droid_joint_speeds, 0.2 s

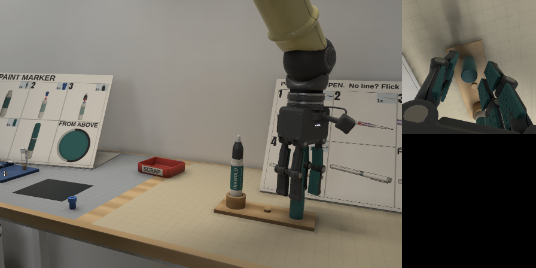R joints 145 -10 4 99 9 -46 93, 761 -104 71, 0 0 -100, -100 0 0, 43. Torso joints 405. Camera 272 -453 269, 59 79 -18, 81 -59 2

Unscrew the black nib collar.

[0.12, 0.00, 0.00, -0.05, 0.00, -0.17, 0.00, 0.62, -0.001]
